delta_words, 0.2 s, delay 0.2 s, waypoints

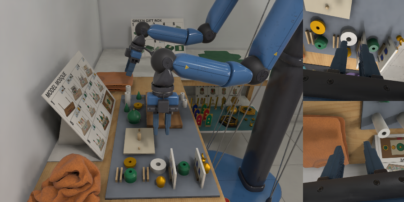R -110 446 1056, -33 94 -7, 21 0 -98, 40. L 41 441 567, 1 98 -20, 100 0 4, 26. Base. Camera 574, 1 51 86, 100 -2 0

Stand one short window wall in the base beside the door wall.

R right 0 L right 34 down 21 near 71 tipnear 1 B500500500
